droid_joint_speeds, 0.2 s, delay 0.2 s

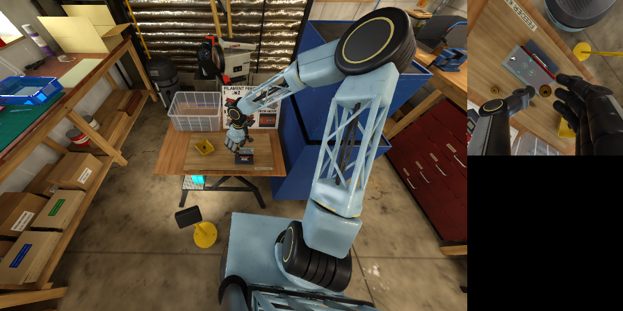R joints 13 42 49 116 -46 44 -73, 586 249 135, 0 0 -100, -73 68 0, 37, tips 0 -31 176, 30 28 178, 0 29 178, -30 28 178. Torso joints 480. Camera 12 212 870, 57 6 -82, 11 -99 0

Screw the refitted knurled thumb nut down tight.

[0.14, 0.16, 0.23, 0.01, -0.25, 0.15, -1.20, 0.80, 0.000, 0.018, 0.000, 0.000, -0.015, 0.000, 0.000, -0.019, 0.000, 0.000, -0.015, -0.004, 0.000]
